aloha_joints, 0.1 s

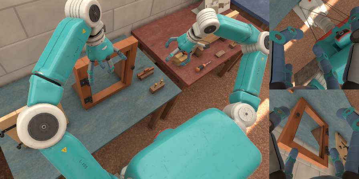R joints 106 76 -62 112 113 -94 -35, 405 -230 489, 25 14 -96, -19 98 10, 95, tips 0 -56 123, 52 0 123, 0 52 123, -52 0 123. L joints 128 49 -84 69 -36 107 -22, 402 111 579, -22 -20 -95, 19 -97 16, 126, tips 0 74 123, 31 0 123, 0 -73 123, -5 0 122. Torso joints 440. Camera 43 304 1078, 41 -38 -83, -54 -83 11
[2.228, 0.847, -1.466, 1.212, -0.629, 1.866, -0.377, 1.00, 0.000, 0.074, 0.123, 0.031, 0.000, 0.123, 0.000, -0.073, 0.123, -0.005, 0.000, 0.122, 1.850, 1.328, -1.086, 1.962, 1.978, -1.636, -0.609, 0.75, 0.000, -0.056, 0.123, 0.052, 0.000, 0.123, 0.000, 0.052, 0.123, -0.052, 0.000, 0.123, 0.440]

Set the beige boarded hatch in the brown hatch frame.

[2.106, 1.000, -1.456, 1.353, -0.503, 1.772, -0.277, 1.00, 0.000, 0.074, 0.123, 0.031, 0.000, 0.123, 0.000, -0.073, 0.123, -0.006, 0.000, 0.122, 1.692, 1.418, -1.054, 2.105, 1.781, -1.397, -0.719, 0.62, 0.000, -0.049, 0.123, 0.041, 0.000, 0.123, 0.000, 0.041, 0.123, -0.041, 0.000, 0.123, 0.440]
